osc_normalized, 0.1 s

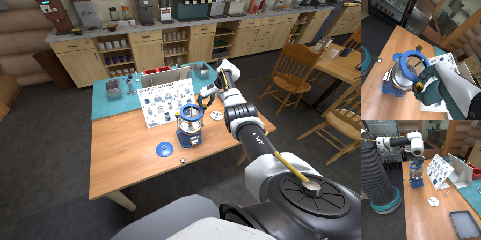R 554 -427 290, 0 0 -100, 39 92 0, 19, tips 15 30 124, 24 64 125, 6 63 125, -10 43 56, -22 42 51. Base. Head -25 48. Camera 64 -38 839, 61 -28 -75, -42 -91 0

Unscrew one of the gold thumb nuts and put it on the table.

[0.000, 0.000, 0.000, -0.001, 0.001, -0.126, 0.54, 0.000, -0.015, 0.000, 0.001, 0.014, -0.002, 0.000, 0.014, 0.000, 0.000, 0.000, 0.000, 0.000, 0.000, 0.000, 0.000, 0.000, 0.000, 0.000, 0.000]
